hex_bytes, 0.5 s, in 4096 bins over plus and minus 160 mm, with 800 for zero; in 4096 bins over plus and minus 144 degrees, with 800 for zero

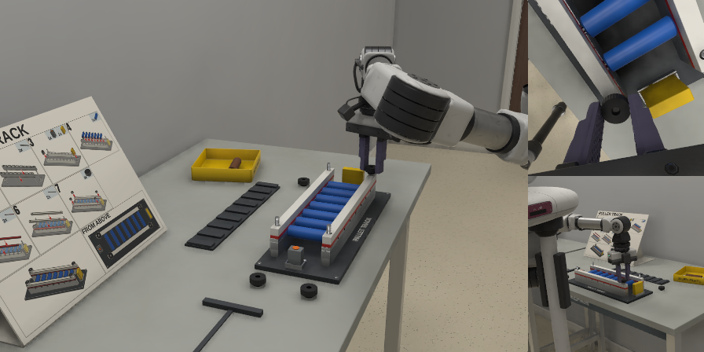R 230 446 1302, 0 100 0, -77 0 64, 26. Base. Camera 1354, 0 34 94, 100 1 0

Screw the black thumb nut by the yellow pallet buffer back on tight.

8007FA8027FA801B81FED800800800
